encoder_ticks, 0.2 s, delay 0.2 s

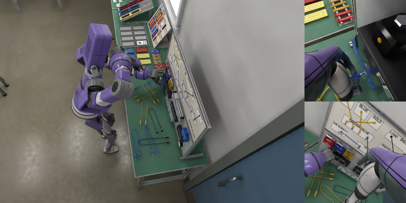R joints 157 25 -94 124 -73 84 -82, 291 6 504, 0 0 -100, 100 0 0, 72, tips 15 -12 123, 15 106 124, 6 44 74, -10 40 66. L joints 45 12 -30 75 8 -91 121, 558 151 62, 32 -41 -86, -4 -91 42, 1, tips 19 -34 107, 19 -55 109, 7 -45 65, -10 -42 58. Torso joints 526. Base. Camera 153 -886 1576, 17 50 -85, 98 -19 8
3834,2331,978,3462,1216,3000,1115,72,15,-12,123,15,106,124,6,44,74,-10,40,66,2563,2188,1704,2904,2135,1012,3428,1,19,-34,107,19,-55,109,7,-45,65,-10,-42,58,526,0,0,2048

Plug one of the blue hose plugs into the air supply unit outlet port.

3834,2330,977,3462,1215,3000,1115,72,15,-12,123,16,106,124,6,44,74,-10,40,66,2558,2189,1706,2910,2125,1022,3440,0,20,-41,104,20,-49,105,7,-45,64,-10,-43,57,526,0,0,2048
